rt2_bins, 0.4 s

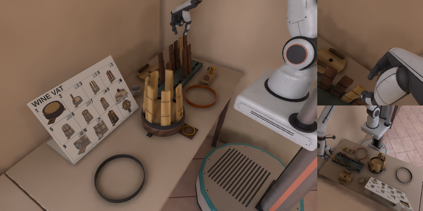R 716 -70 999, -7 -1 -100, 97 22 -7, 20, tips 21 38 177, 21 96 178, 9 62 105, -14 57 94, -30 55 85. Camera -69 865 1533, 53 -51 -68, -69 -72 0

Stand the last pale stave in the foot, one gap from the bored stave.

0 125 127 100 128 127 127 218 128 126 128 128 128 128 128 127 129 128 128 129 128 128 128
